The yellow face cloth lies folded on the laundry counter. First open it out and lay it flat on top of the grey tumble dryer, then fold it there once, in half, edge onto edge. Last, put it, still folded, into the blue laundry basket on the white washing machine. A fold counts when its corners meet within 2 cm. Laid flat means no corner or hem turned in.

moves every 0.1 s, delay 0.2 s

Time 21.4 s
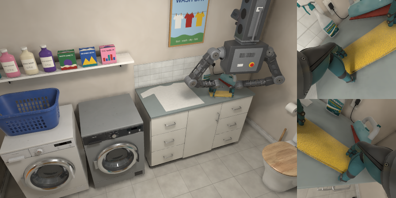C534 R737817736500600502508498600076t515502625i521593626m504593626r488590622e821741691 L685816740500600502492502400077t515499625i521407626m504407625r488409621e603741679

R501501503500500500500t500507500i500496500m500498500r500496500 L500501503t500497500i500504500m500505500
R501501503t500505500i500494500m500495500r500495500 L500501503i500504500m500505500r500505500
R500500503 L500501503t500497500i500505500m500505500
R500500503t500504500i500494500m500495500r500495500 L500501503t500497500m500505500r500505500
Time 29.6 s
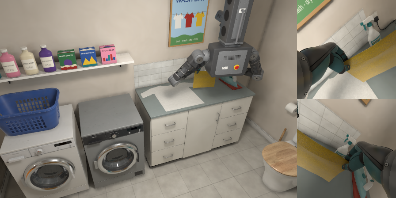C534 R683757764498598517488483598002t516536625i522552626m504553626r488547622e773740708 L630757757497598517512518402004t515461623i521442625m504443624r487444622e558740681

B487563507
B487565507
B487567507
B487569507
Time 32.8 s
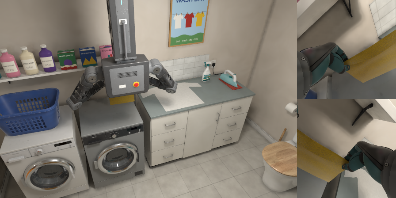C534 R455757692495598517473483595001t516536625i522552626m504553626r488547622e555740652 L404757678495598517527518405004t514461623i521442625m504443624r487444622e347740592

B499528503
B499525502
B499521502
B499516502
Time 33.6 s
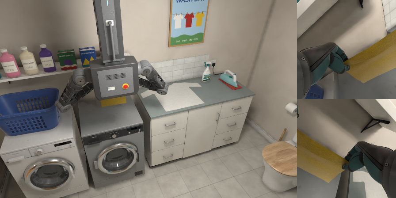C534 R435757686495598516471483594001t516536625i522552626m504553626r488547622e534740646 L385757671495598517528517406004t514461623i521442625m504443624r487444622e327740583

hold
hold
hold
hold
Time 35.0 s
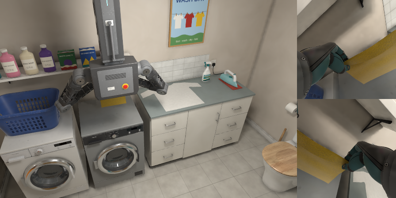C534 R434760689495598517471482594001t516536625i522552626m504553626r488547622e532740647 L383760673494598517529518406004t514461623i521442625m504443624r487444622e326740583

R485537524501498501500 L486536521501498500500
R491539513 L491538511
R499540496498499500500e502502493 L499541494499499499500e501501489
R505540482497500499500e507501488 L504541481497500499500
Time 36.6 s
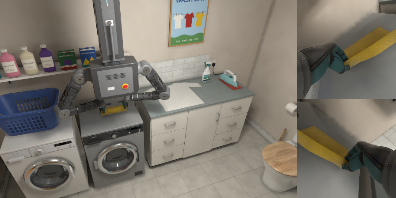C534 R439812665499600502468498595001t516536625i522552626m504552626r488547622e537743629 L389812648499600502532502405004t514462623i521442625m504443624r487444622e331741564

R508512478494500498500 L508512477494500498500
R507511478494500498500 L506511478494500498500
R506510480495500499500t500516495i499493497m500496498r500502500 L506510480495500499500
R505507484496500499500t499507498i499500499m500502499r499508500 L505507484496500499500t502490497i500507498
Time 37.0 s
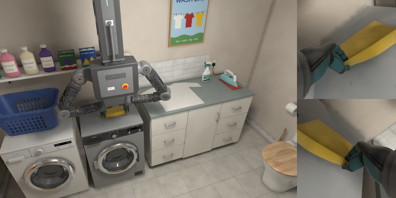C534 R442816656502600495468506595001t516535625i522552626m504552626r488547622e538742627 L392816639502600495532495405004t514462623i521443625m504443624r487445622e332741561

R504504489t499501499i499505499m500505499r500510500 L504503489t502492498i500506499m500501500
R502501494t499500499i499505499m500505499r500510500 L502501493t502493498i500505499
R502499496t499497499i499507499m500507499r500508500 L501500496t501495499i499503499m501500500r501500499
R501498497t499496499i500506499m500507499r500506500 L501499497t501502500i500497500m500496501r501495500
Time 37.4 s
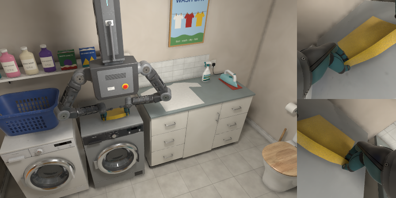C534 R444819650503599490468510594006t516536625i521557626m504556626r487555622e539742624 L394819633503600491532490406005t515463624i521443625m504443624r487445622e332741558

R501497496t499494499i500506500m500506500r500506500 L501497497t500507501i500494500m500494501r501492500
R500496496t500494500i500505500m500505500r500506500 L501496496t500508501i500494500m500494501r500492500
R501495496 L501495497t500509500i500493500m500494500r500492500
R501495497t500495500i500505500m500505500r500506500 L501494497t500505500
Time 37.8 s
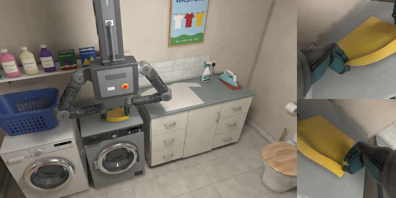C534 R445818648503599490468510594019t515530624i521564625m504564625r488564622e540741624 L394818631503600491532490406015t515468624i521438625m504438626r488438622e332740557

R501494497t500496500r500504500 L501493497t500505500i500495500m500495500r500495500
R501493497t500494500i500505500m500505500r500505500 L501494497t500504500i500496500m500495500r500496500
R501493498 L501494497t500505500i500495500m500495500r500495500
R501493499t500494500i500505500m500505500r500505500 L501493499t500505500i500496500m500496500r500496500
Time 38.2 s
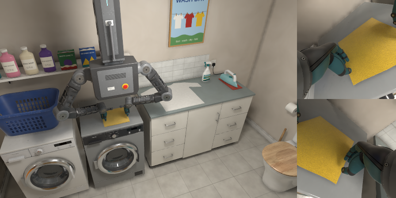C534 R445815647503599490468510594028t515525624i521569625m504569625r487569622e541741623 L395816630503599490532490406026t515474624i521432625m504433625r488432622e332739556

R499492502501500500500t500496500 L499492502t500505500i500495500m500495500r500495500
R498492505t500495500i500505500m500505500r500506500 L498491505501500500500t500505500i500496500m500495500r500495500
R497491508502500501500r500504500 L498490508502500501500t500505500i500495500m500495500r500495500
R497490508502500501500t500495500i500505500m500505500r500505500 L497490509502500501500t500505500i500496500m500496500r500496500e497500505
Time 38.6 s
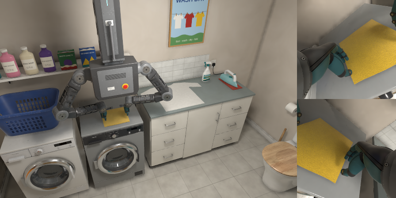C534 R445812647503600491468510594040t515519624i521574625m504575625r487575622e542740623 L395812630503600491532490406039t515480624i521426625m504426625r488425622e331739556

R498490509502500501500 L497490509502500501500t500505500i500495500m500496500r500496500e496499506
R497490509502500501500t500494500i500505500m500505500r500505500 L497490509502500501500t500505500i500496500m500496500r500496500
R497490509502500500500i500504500 L498491508502500500500t501505500i500495500m500495500r500495500
R497490508502500500500t500495500i500505500m500505500r500505500 L497491509502500500500t501505500i500496500m500495500r500495500
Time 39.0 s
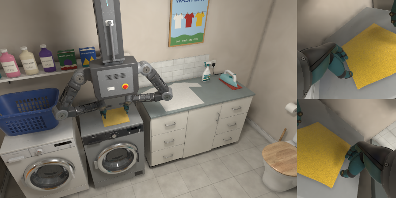C534 R444808651502600494468506595050t515514624i521579625m504580625r487580622e542740624 L393808634502600494532494405050t514486624i521421625m504421625r488420622e330738558

R497490509503500501500t500496500i500504500r500504500e500500506 L496490509502500501500t500504500i500495500m500495500r500495500
R497491509t500495500i500505500m500505500r500505500e500499507 L497490509503500501500t500505500i500495500m500495500r500495500
R497490509502500501500i500504500m500504500r500504500 L498490509t500504500i500496500m500496500r500496500
R496490508502500501500t500495500i500504500m500505500r500504500 L497490509502499501500t500505500i500496500m500495500r500496500
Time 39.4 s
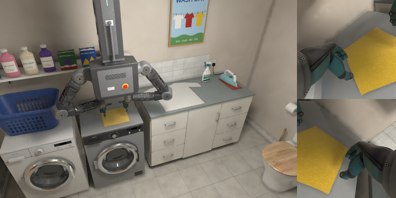C534 R443804655501600497468503595061t515509624i521585625m504585625r487586622e541740627 L392804638501600497532497405061t515491624i521415626m504415625r488414622e329738559

R498490509502500500500t500496500i500504500m500504500r500504500 L497490509502499501500t500505500i500496500m500496500r500496500
R498491509502500500500t500495500i500504500m500504500r500504500 L497491508502500501500t500505500i500495500m500496500r500496500
R497492507502500501500 L497492507i500497500
R498494504 L499495505502500500500
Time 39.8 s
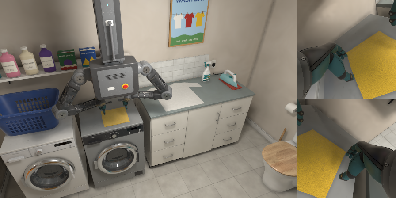C534 R441800658500600500468500595070t515504624i521589625m504590625r487590622e541740627 L391800641500600500533500405071t515496624i521411626m504410625r487410622e329738560

R499497502
L500499500
hold
hold
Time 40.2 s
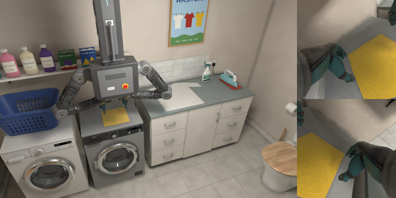C534 R441798660499600501468499595074t515502624i521591625m504591625r487592622e541740628 L390798643500600502532502405075t515498624i521408626m504409625r487408622e329738560

R500505501 L500505501
R499510501 L499510502
R499517502 L499517502
R498524502 L498523503
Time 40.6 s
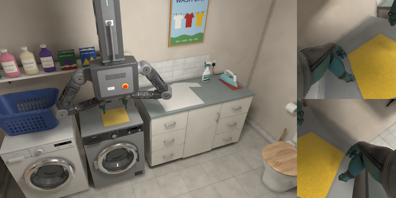C534 R440800660499600501468499595074t515502624i521591625m504591625r487592622e540740628 L390800643500600502532502405075t515498624i521408626m504409625r487408622e329739560

R498529503 L498529503
R497532503e491507501 L498531504e504505506
R497532503e490507501 L499531504500501500500
R497530504e490506500 L498530504
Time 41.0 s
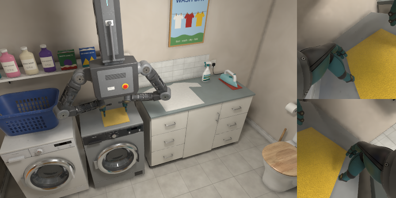C534 R439810661500600501468499595075t515502624i521591625m504591625r487592622e538742627 L389810644499600502532502405075t515498624i521408626m504409625r487408622e331740561

R498525502e491505499 L498525502
R499521502 L499520501
R499515501 L500515500
R500510501 L500511500
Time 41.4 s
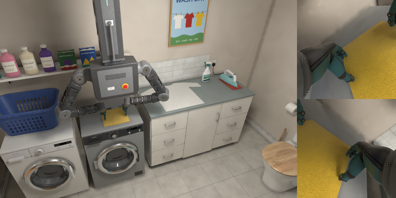C534 R438822662500600501468499595075t515502624i521591625m504591625r487592622e534744627 L389821646499600502532502405075t515498624i521408626m504409625r487408622e333742563

R500506501 L500507500
R501505500 L500505500
Rt501502500 Lt501499500m500499500
Rt501502501m501501501
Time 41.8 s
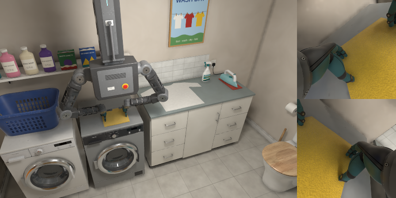C534 R438825663499600501468499595076t514500624i521591625m504591625r487592622e533745627 L389825646500600502532502405076t514500624i521409626m504409625r487408622e334743564

Lt501498500
Rt502503501m501502501
Ri500501500 Lt502497501i500499500
R501502499 L500502499m501498500
R501500499t501505500i500498500m500499500r500498500 L500500499t502496501m501500500r500503499
Ri500496501r500493500 Lt501492500i500503500m500502500r500506500
Rt501511501i500492501m500496500 Lt501487500i500506500m500504500
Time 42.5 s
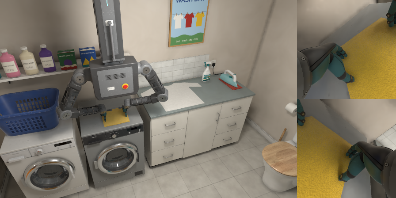C534 R438825663499600501468499595075t514501624i521592625m504592626r487592622e533746627 L389825646500600502532502405076t514499624i521408626m504408625r487408622e334743564

R501501500501500500500t501515500i500490500m500494499r500494500 Lt501484500i500508500m500505500r500503500
L499501499t501485500i500509500m500506500r500503500
R501501500t501512499i500493499m500495499r500496500 Lt501487499i500509500m500507500r500505500
Rt501512499i500492500m500492500r500493500 Lt501489499i500509500m500508500r500507500
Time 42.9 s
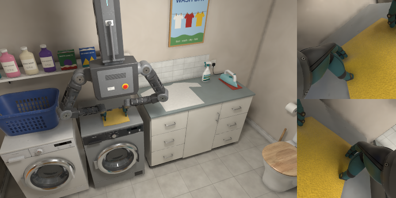C534 R438825662499600501468499595059t515510625i521583626m504587625r487585622e533745627 L389825646500600502532502405059t515487625i521414626m504412625r488414622e334743564

Rt500511498i500491499m500492500r500492500 Lt501491498i500509499m500508499r500508500
Rt500510498i500492499m500492500r500492500 Lt500493499i500508499m500507500r500508500
R500501500501500500500t500506499i500494499m500493500r500492500 Lt500497500m500506500r500508500
Rt500502500i500496500r500493500 Lt499500500r500506500
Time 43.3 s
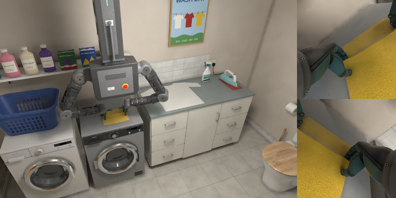C534 R438825663499600501468498595037t516523623i521573625m504578625r487577622e533745627 L389825646500600502532502405037t516475623i521424625m504422624r488422622e334743563

Rt500498501i500498500r500494500 Lm500503500r500505500
Rt500500501i500498500m500497500r500495500 Lt500499500i500502500m500503500r500504500
Rm500497500 L500500500501500500500t500498500i500503500m500503500
Rt500501500i500498500m500497500r500497500 Lt500496500i500504500m500503500
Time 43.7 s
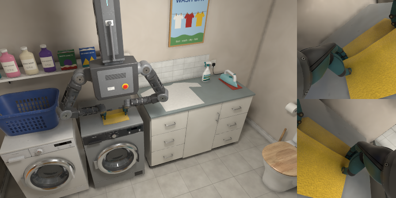C534 R438825663499600502468498595029t515526623i521569624m504573625r487570622e533745627 L389825646499600502532502405032t516473623i521427625m504426625r488429622e334743563

R501501499501500500500t500507499i500495500m500496500r500497500 L500501499t500491498i500506499m500504499r500502500
Rt501509498i500494499m500496499 Lt500491498i500506499m500504499r500502500
Rt501509498i500494499m500496499r500498500 L500501500500500501500t501492498i500506499m500504499r500503500
Rt501507498i500494499m500496499r500497500 L500500500m500503500r500503500
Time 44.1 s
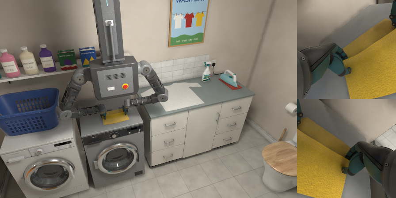C534 R438825663499600503468497595025t515528623i521566624m504570625r487565622e533745626 L389825646499600503532503405024t516470623i521431625m504430624r488432622e334743563

R500500500501500501500t500505499m500496500 L500500500501500500500t500497500i500504500m500503501
Rr500497500 L500500500501500500500t500497500r500502500
R500500500501500500500t500503500i500497500m500497500r500497500 L500500500t500497500i500503500m500503500r500503500
R500500500501500500500t500503500i500496500m500497500 L501500500501500500500t500496499i500504499m500503499r500504500
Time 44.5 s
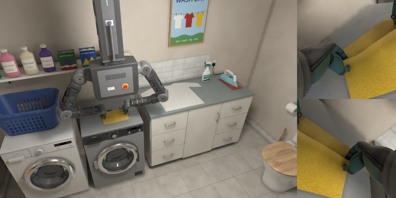C534 R438825663499600504468496595009t516538621i521559624m504564624r487562622e533745626 L389825646499600504532504405011t516462621i521437624m504435624r488435622e334743563

R500500499502500501500t500504499i500496499m500497500r500497500 L500500499502500501500t500496499i500504499m500503499
Rt500505499i500495499m500497500 L500500499502500501500m500503500r500503500
R500501499502500501500m500497500r500497500 L500500500502500501500t500496499i500503499
R500500500503500501500t500505499 L500500500502500500500i499504499
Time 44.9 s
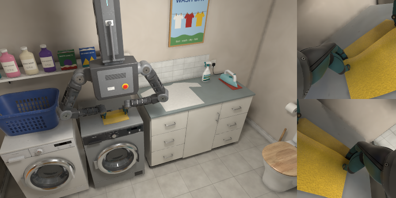C534 R438825662498600506468494595006t517538622i521558624m504561624r487559622e533745625 L389825646498600506532506405007t516460621i521439624m504438624r488439622e335743562

R500500499t499506498i499494498m500497499r500498500 L501501499502500500500t500495499m500502500r500502499
R500500500502500500500m500497499r500498500 L500500499502500501500
Rt499507498 Li500505499
Rm500497499 Lt500495498m500502499r500502500
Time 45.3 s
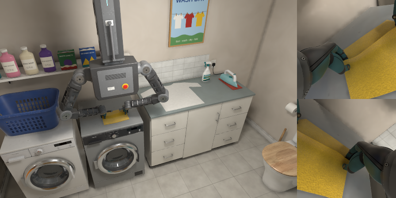C534 R438825662497600508468491594005t517539622i521558625m504560625r487556622e534745625 L389825646497600508532508406006t516460622i521440624m504439624r488440622e335743562

R500497500i500493498 L500498500i500506499m500503499
R500493500 L500494500t500494498r500502500
R500487500t500507498m500497499r500499500 L500486500
R500481500 L500481501r500502500
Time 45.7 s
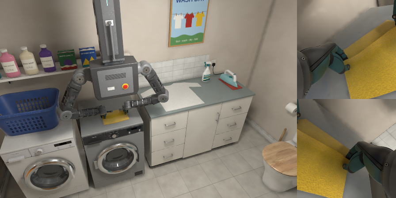C534 R438825662497600510468490594004t516539622i520558625m504559625r487555622e534745624 L389824646497600509532510406005t516460622i521440624m504440624r487441622e335743561

R500480500i500492498m500496499e506496504 L500480501
R500482500e505497505 L500482500t500493498i500506498
R499489501r500499500 L499489500
Rt500509497m500496499 Lm500502499
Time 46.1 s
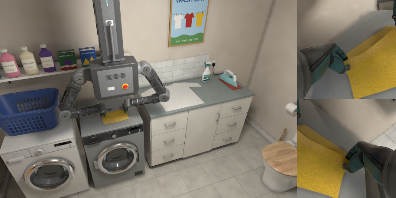C534 R438817662497600510468490594004t517539623i521558625m504559625r487554622e536744626 L389816646497600509532510406005t516460622i520440625m504441624r487443622e333741560

Ri499492497
hold
Rr500499500 Lm500503499
hold
R500499501 L500499501
